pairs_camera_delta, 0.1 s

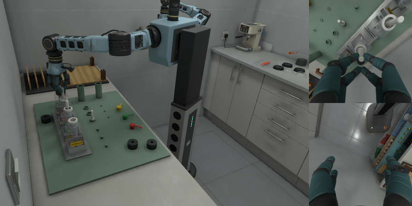R 63 -542 1797, -6 87 48, -60 35 -72, 112, tips 19 -66 131, 19 66 131, -19 66 131, -19 -66 131. L -456 -70 1129, -7 88 48, -29 44 -85, 7, tips 19 13 130, 19 -10 131, -19 -4 131, -19 7 130. Base. Camera 736, 6 -87 -48

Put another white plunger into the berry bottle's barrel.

R: position x=+0 y=+0 z=+0 | L: position x=+0 y=+15 z=+7 rotation rx=+0.0 ry=+0.0 rz=+0.1 grip=-7 thumb thumb_x=+0 thumb_y=-7 thumb_z=-3 index index_x=+0 index_y=+13 index_z=-5 middle middle_x=+0 middle_y=+12 middle_z=-6 ring ring_x=+0 ring_y=-12 ring_z=-6 | base forward=+0 left=+0 turn_left=+0.0
